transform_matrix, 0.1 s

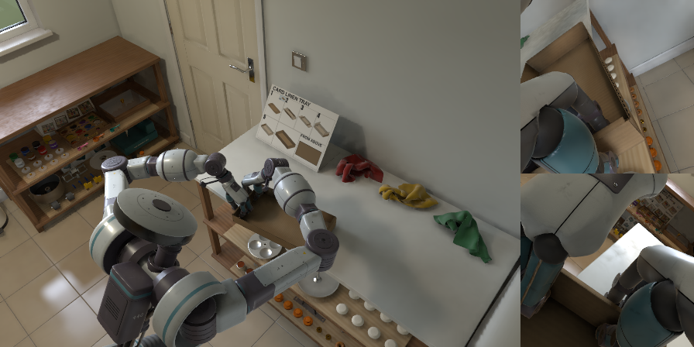R 704 212 824, 0 1 -100, -27 96 1, 3, tips 22 49 151, 31 73 153, 6 72 153. L 599 196 824, 0 0 -100, -20 98 0, 5, tips 22 -48 151, 30 -73 154, 6 -74 153. Base. Camera -144 -809 2293, 47 53 -71, 71 -70 -6
right matrix: -0.963 -0.269 -0.001 0.704 -0.269 0.963 0.006 0.212 -0.001 0.006 -1.000 0.824; gripper: 0.003; thumb: 0.022 0.049 0.151; index: 0.031 0.073 0.153; middle: 0.006 0.072 0.153
left matrix: -0.979 -0.204 0.000 0.599 -0.204 0.979 0.002 0.196 0.000 0.002 -1.000 0.824; gripper: 0.005; thumb: 0.022 -0.048 0.151; index: 0.030 -0.073 0.154; middle: 0.006 -0.074 0.153
base: 0.000 0.000 0.000

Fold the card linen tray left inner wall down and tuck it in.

right matrix: -0.962 -0.272 -0.001 0.704 -0.272 0.962 0.002 0.212 0.000 0.002 -1.000 0.815; gripper: 0.000; thumb: 0.025 0.073 0.140; index: 0.030 0.056 0.147; middle: 0.006 0.065 0.149
left matrix: -0.979 -0.204 -0.001 0.599 -0.204 0.979 0.003 0.196 0.001 0.003 -1.000 0.823; thumb: 0.023 -0.049 0.150; middle: 0.007 -0.074 0.153
